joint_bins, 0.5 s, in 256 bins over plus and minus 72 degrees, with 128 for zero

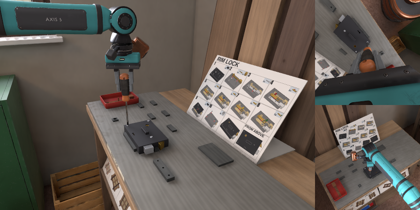R joints -3 0 92 0 87 -61, 663 34 206, 0 -1 -100, -90 43 -1, 33. Camera 464 -708 478, 37 84 -41, 92 -40 0

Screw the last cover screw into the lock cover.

128 128 128 128 128 191 54
